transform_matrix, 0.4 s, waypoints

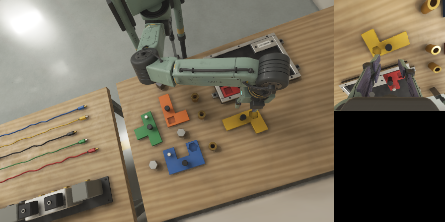R 749 142 103, -1 0 -100, -45 -89 0, 46. Base. Camera 875 -111 769, -33 -3 -94, 38 91 -16
matrix: 0.892 -0.451 -0.008 0.749 -0.451 -0.892 0.005 0.142 -0.009 -0.001 -1.000 0.103; gripper: 0.046
base: 0.000 0.000 0.000

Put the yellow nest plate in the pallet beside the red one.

matrix: 0.719 -0.695 -0.003 0.773 -0.695 -0.719 0.000 0.131 -0.002 0.002 -1.000 0.081
